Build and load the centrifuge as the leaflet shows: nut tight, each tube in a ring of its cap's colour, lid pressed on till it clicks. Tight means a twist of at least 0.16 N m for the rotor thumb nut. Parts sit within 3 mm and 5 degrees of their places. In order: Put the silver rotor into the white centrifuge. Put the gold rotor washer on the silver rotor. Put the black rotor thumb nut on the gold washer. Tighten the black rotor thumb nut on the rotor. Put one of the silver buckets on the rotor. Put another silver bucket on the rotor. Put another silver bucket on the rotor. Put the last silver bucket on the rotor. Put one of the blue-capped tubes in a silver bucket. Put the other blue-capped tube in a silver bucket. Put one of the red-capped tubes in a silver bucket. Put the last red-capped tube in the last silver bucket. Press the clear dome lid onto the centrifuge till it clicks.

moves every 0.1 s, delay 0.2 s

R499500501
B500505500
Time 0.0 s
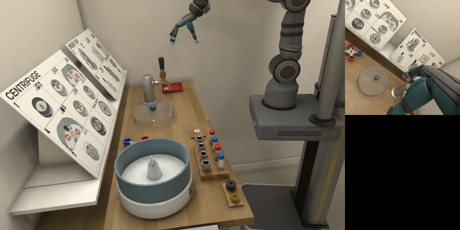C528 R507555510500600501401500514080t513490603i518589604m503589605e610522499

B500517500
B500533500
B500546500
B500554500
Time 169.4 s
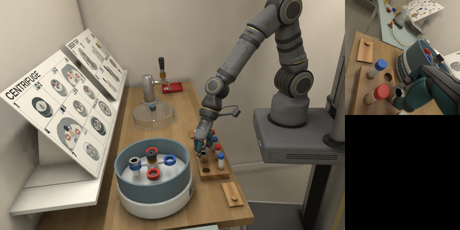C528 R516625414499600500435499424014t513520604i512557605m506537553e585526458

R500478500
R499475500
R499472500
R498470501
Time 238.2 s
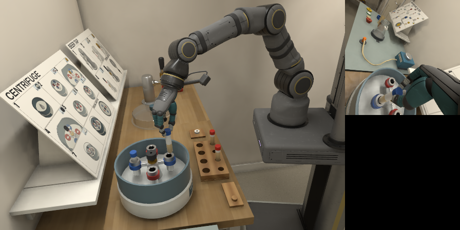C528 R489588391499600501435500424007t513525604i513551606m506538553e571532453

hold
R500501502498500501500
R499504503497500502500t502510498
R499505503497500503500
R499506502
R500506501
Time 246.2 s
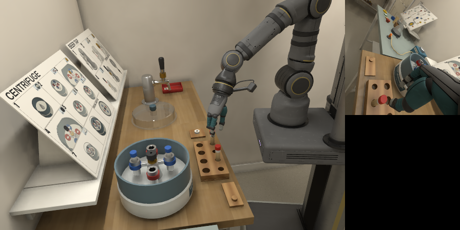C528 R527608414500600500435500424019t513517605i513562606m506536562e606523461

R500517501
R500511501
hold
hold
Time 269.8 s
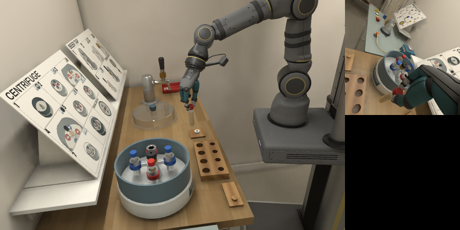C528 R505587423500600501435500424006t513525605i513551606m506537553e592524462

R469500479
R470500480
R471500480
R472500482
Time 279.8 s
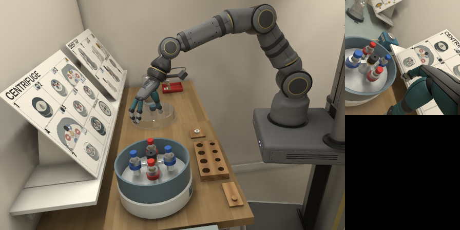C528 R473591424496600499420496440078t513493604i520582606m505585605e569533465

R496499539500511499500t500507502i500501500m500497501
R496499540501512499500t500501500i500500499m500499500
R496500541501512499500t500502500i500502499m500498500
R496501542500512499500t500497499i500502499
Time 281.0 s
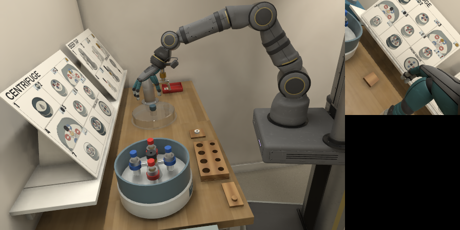C528 R468593469498600500402498480066t513500605i520579606m505579605e571532472

R496510542500512500500t500502500i500497500m500496500
R497511539500512500500t500501500i500499500m500499500
R497511537500512500500t500505500i500497500m500497500
R498511533500510499500t500502500i500497500
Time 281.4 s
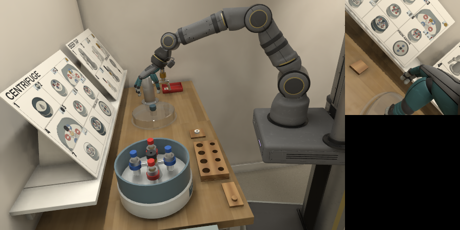C528 R467597484499600500400499494062t513502605i520577606m505577605e569533475

R498511530500509499500t500501500i500499500
R498512526501506500500t500505500i500497500m500496500
R498513523t500502500m500497500
R498516520i500499500m500498500
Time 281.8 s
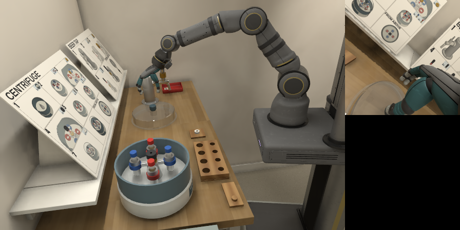C528 R466601495500600500400500505057t513505605i520575606m505574605e567536477

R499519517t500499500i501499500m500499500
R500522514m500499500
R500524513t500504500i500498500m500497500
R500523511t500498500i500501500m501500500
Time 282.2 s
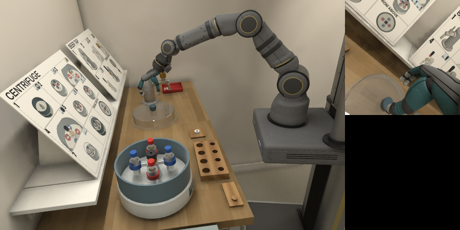C528 R466607501500600501400500506053t513507605i520573606m505572605e565538480

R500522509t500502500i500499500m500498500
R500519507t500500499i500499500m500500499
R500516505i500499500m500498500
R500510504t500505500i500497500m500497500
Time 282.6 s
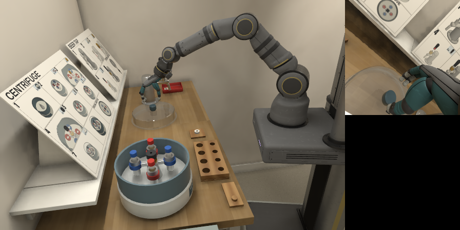C528 R466616505500600501400500506050t513508605i520572606m505570605e563541483

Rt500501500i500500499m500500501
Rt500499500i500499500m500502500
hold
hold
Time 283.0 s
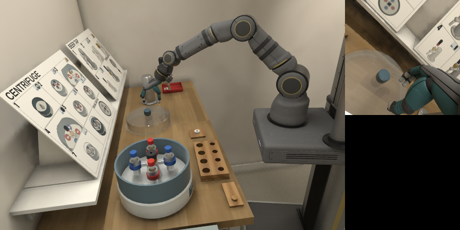C528 R466618506500600501400500506048t513510605i520571605m505570606e562542484

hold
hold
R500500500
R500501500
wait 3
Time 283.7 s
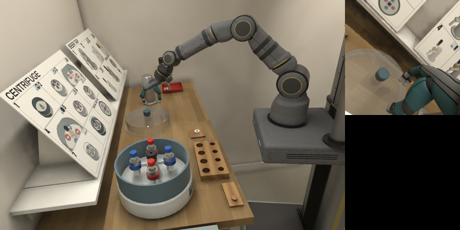C528 R466618505500600501400499506050t513508604i520571606m505571605e562542484

R498500495
R496500490
R492500485
R490500482
R489500480
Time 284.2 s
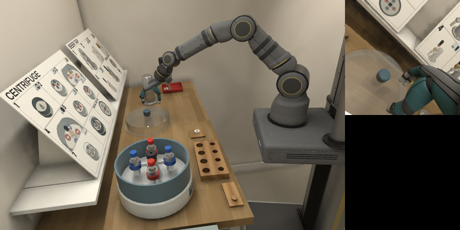C528 R465618503500600501400500506050t513508604i520571606m505571605e561542483

R489500479
R491500482
R492501485
R495500491
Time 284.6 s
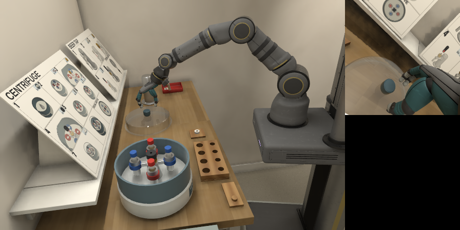C528 R461618496500600501400500506050t513508604i520571606m505571605e559543479

R498500496
hold
hold
hold
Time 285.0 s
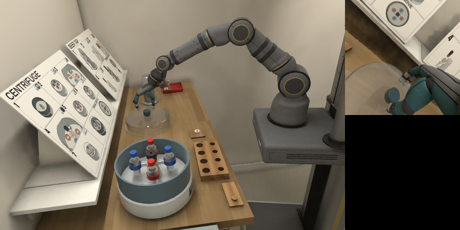C528 R459618493500600501400500506050t513508604i520571606m505571605e558543478

R500501500
R500503501
R500505501
R499506502
R499506501
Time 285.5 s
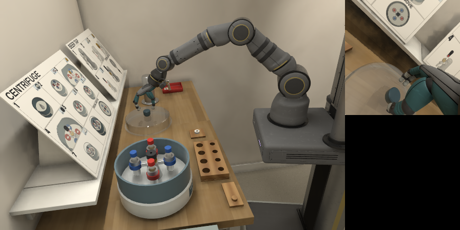C528 R459619493500600501400500506050t513508604i520571606m505571605e558544478

R500506501
R500507501
R500507501
R500507500
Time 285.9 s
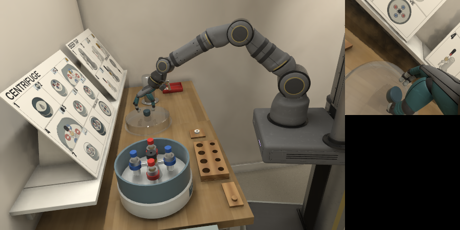C528 R459622493500600501400499506050t513508604i520571606m505571605e557544479

R500505500
R501503500
hold
hold
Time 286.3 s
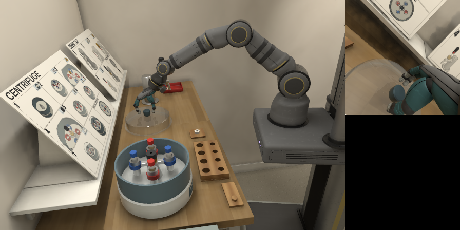C528 R459624493500600501400500506050t513508604i520571606m505571605e556545479

Rt500501500m500499500
Rt500505500i500496500m500495500
hold
Rt500505500i500496500m500495500
Rt500504500i500495500m500495500
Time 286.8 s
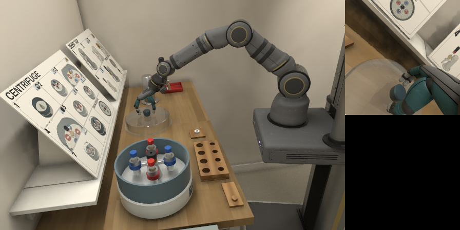C528 R459624493500600501400500506043t513512604i520568606m505567605e556545479

Rt500504500i500495500m500495500
Rt500504500i500494500m500495500
Rt500504500i500494500m500495500
Rt500504500i500494500m500495500
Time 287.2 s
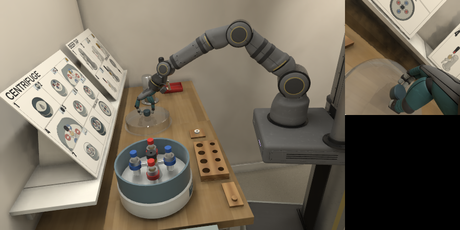C528 R459624493500600501400500506034t513516604i520563606m505562605e556545479

Rt499504500i500494500m500495500
Rt499499500i500494500m500499500
Rt500507499i499496499m500496499
Rt502519495i498491497m500491496
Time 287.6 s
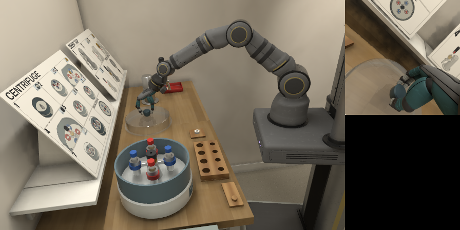C528 R459624493500600501400499506028t513517605i520556606m505558606e556545479

Rt503527491i498488496m499488495
Rt502521494i499490497m499491497
Rt502522494i499489497m499490497
Rt502523493i498488496m500489496
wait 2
R501496500
R503492500t502522494i499489497
R504488499
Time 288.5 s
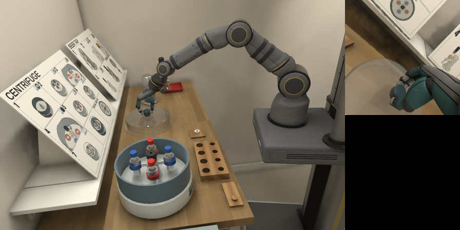C528 R459624493500600501400500506024t513519604i520556605m505557605e556545479

R506486498t502525492i498488496m500488495
R507485497t502527490i497486495m500487494
R509485496t503530489i497485495m499485494
R511485495
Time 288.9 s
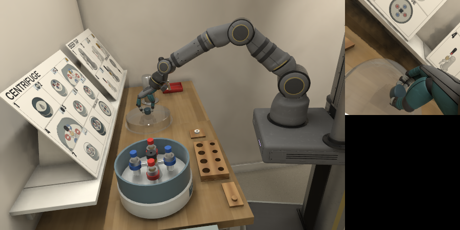C528 R461620493499600501400499506024t513519605i520556605m505557605e559542478

R512484494
R513483493
R514483491
R514483490
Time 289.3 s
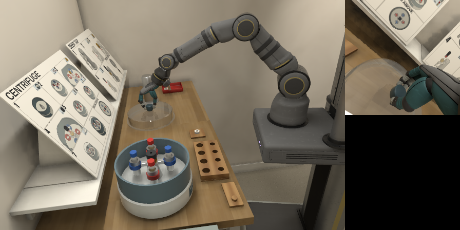C528 R465615491499600501400499506024t513520605i520555605m504557605e563538476

R513482488
R512482487
R510481486
R509481484499498500500
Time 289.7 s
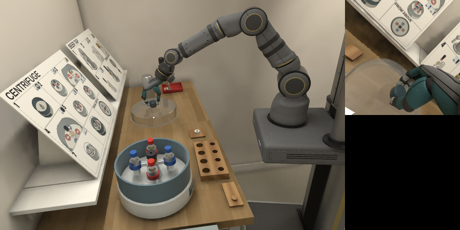C528 R469610487499600501400499506023t514520605i520555605m504557605e569533473

R507480482500497500500
R507479480500495499500
R506479478500495499500t501529489
R506478476500494500500
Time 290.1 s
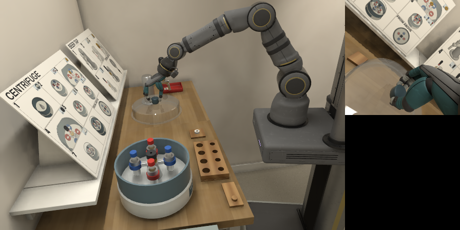C528 R473602480499600501400499503023t514520605i520555605m504557605e573530470

R505478475500494500500
R505479474500493500500
R504479472500493500500
R504481471499493500500
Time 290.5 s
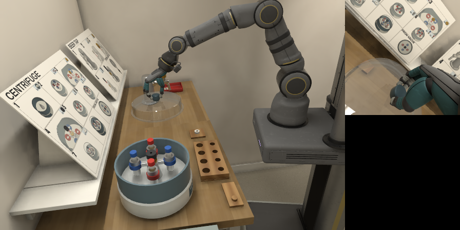C528 R474596472500600501400500497023t513520604i520555605m504557605e577528468

R504481471499494500500
R503484471500494500500
R503484470500493500500
R503486470500493500500
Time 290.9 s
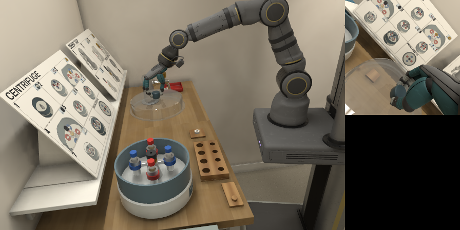C528 R476590462499600501401499489023t513520604i520555605m504557605e579527466

R504486469500493500500
R504487469500493500500
R504488467500493500500
R503489467499493500500
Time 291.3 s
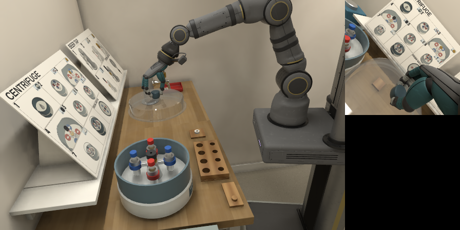C528 R477585451499600501402500480023t513520604i520555605m504557605e580527464

R502491466499493500500
R501493467500493500500
R501494467500493500500
R501496467500494500500
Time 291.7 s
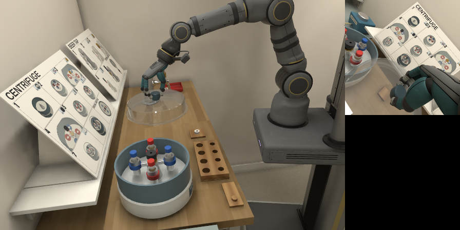C528 R478581437499600501404499471023t513520604i520555605m504557605e580527462

R500497468500494500500
R499498467500494500500
R499499467499494500500
R499499467499493500500
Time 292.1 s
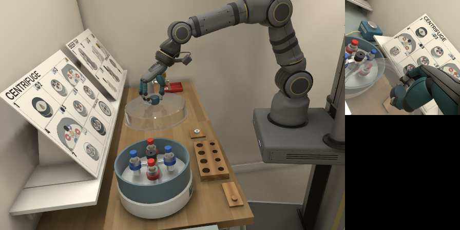C528 R478581427499600501406500465023t513520604i520555605m504557605e577528460

R499499468499494500500
R498498469500494500500
R498498470500494500500
R498498471500494500500
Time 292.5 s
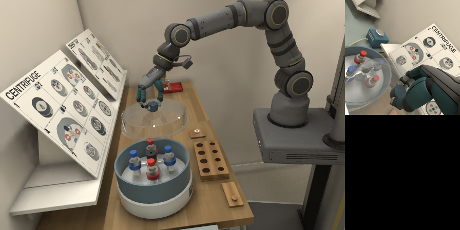C528 R478581415500600500409500458023t513520604i520555605m504557605e573530458

R498498473500495500500
R499499475
R499499477500498501500
R499499479t501529489
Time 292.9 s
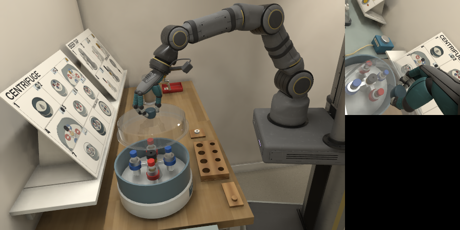C528 R477580405500600501412500452023t513520604i520555605m504557605e569533454

R499499481
R499501484499500500500
R499504486
R499508488
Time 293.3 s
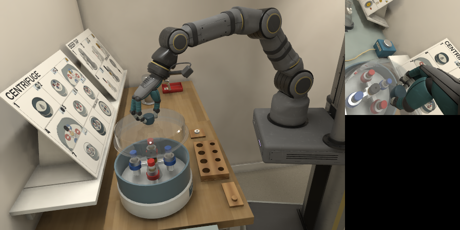C528 R476581397499600501413500451023t512520604i519555605m504557605e567535451

R499511489
R499513491
R500513493
R500512494
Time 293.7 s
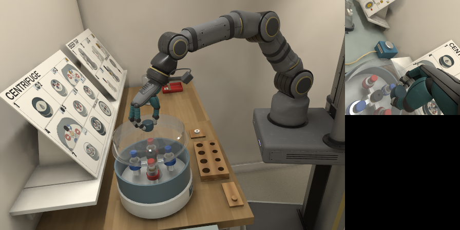C528 R476584392499600500413500451023t512520604i520555605m504557605e565537449

R500510494
R500506497
hold
hold
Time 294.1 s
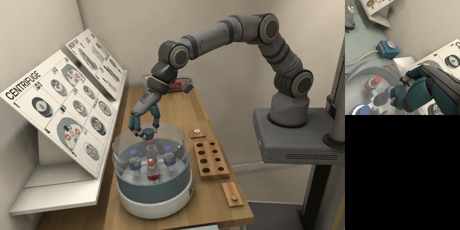C528 R476589389499600500413500451023t512520604i520555605m504557605e564538447

hold
hold
hold
hold
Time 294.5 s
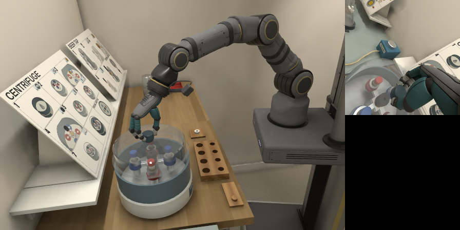C528 R476589389499600500413499451023t512520604i520555605m504557605e564538447

R500498502
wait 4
R501499501501500500500
R501500500501500501500
R501500500501500501500
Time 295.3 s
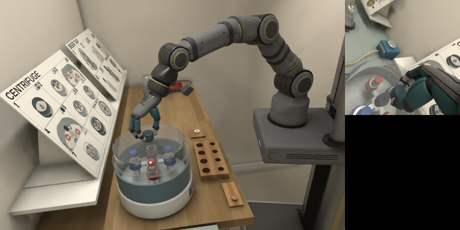C528 R476589389499600500413500451023t512520604i520555605m504557605e564538447

R501501500501500501500
R501500500501500501500
R501501500501500501500
R501501501
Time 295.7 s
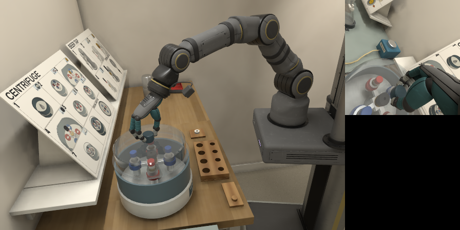C528 R476590389498600502413499451023t512520604i520555605m504557605e565538447

R501501502
R501501502
R500501502
R500501501
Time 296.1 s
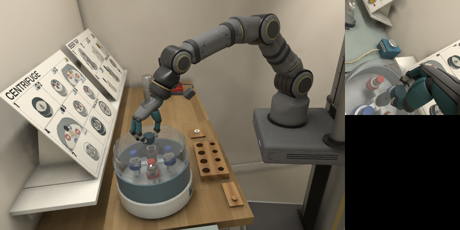C528 R476591389498600502413499451023t512520604i520555605m504557606e565538447

R500501501
R500501501
R500501501
R500501501
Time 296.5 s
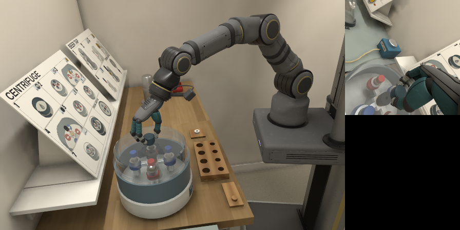C528 R476592389498600502413499451023t512520604i520555605m504557606e565538447

R500501502
R500501502
R500501502
R501501501
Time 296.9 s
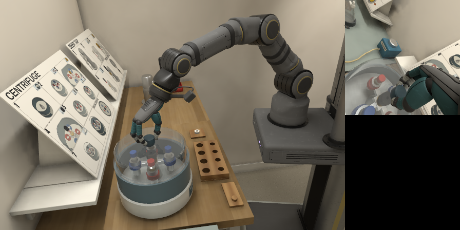C528 R476593389498600502413499451023t512520604i520555605m504557606e565538447

R501501501t503529489m501484493
R500501501
R500501501
R500501501
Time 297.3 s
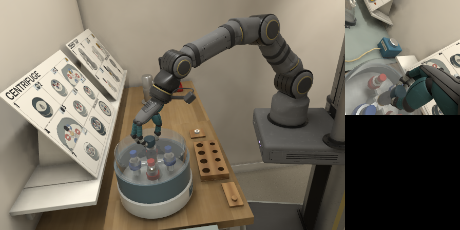C528 R476594389498600503413499451023t512520604i520555605m506557605e565538447

R500501501
R500501501
hold
R500502502
R500503502
R500499501t504529488m499485493
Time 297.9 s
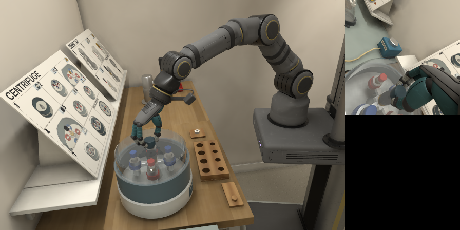C528 R476594389497600502413499451023t512520604i520555605m506557605e565538447

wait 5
Rt505532488i498485495m499483493
Rt506533486i498484494m499483492
Rt506534486m499482492
R501500501i497484494
R501501501
hold
R500502501
hold
R501503501
hold
R501504501
hold
R500505501
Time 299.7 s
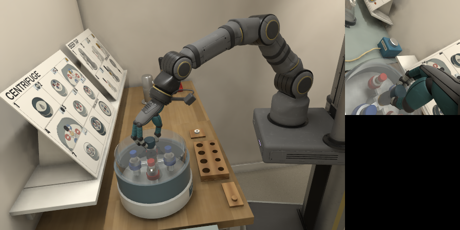C528 R476594389497600502413498451023t513520604i520554605m507557605e565538447

R500506501
hold
R500507501
hold
R500508501
hold
R501509501t506534485
hold
R500510501
R500510501
hold
Rt503533486m498483493
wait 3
R500511501
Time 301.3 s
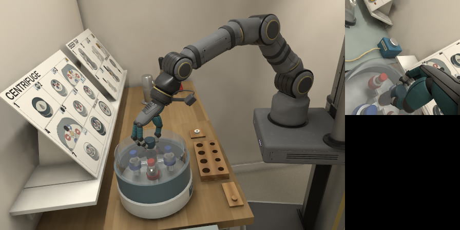C528 R476595389496600502413498451023t512520604i520554605m506557605e565538447

R500511501501500499500
R500512501
hold
R500512501
hold
R500513501
hold
R500514501
hold
R500515502
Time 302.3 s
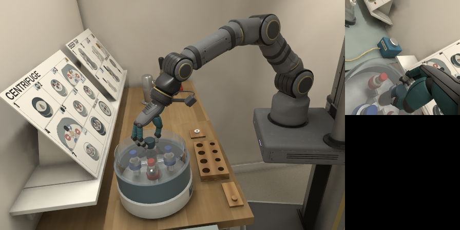C528 R476595389496600502413497451023t512520604i520554605m506557605e565538446

hold
R500516502
hold
R500517501
hold
R500518501
hold
R500519501
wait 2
R500518501
R500516501
R500515501
R500513501
R501511501
R501509501
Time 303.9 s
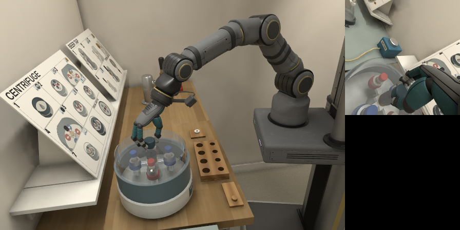C528 R476595389496600502413497451023t512520604i520554605m506557605e565538446

R501506501
R501504501
R500503501
R500501501
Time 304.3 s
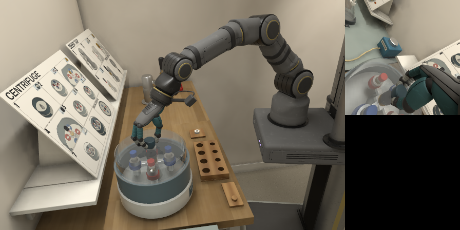C528 R476595389497600503413498451023t512520604i520554605m506557605e565538446

R500500501
R500499501
hold
hold
hold
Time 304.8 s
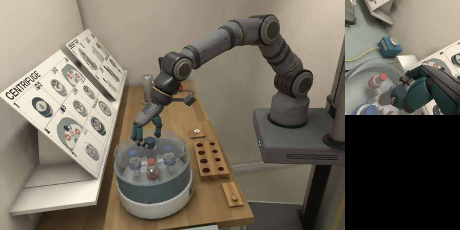C528 R476595389497600503413499451023t512520604i520554605m506557605e565538446

hold
hold
hold
R500498501
hold
R500497501
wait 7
R501498501t502518495i499492498m499491497
Rt500501500i500499500m500499500
Rt500499500i500501500m500501500
Rt500499500i500502500m500501500
Rt500499499m500502499
Rt500498500i500502500m500502500
R500500502t500493500i499508500m500508500
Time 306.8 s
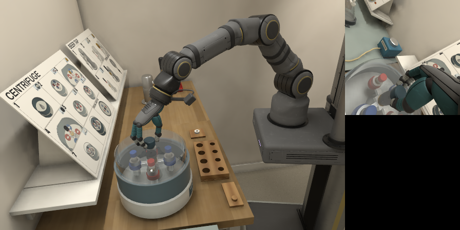C528 R476594389497600503413499451028t512517604i521557605m506560606e565538446

Rt501489500i499514500m500513500
Rt501490500i500514500
hold
Ri500504500
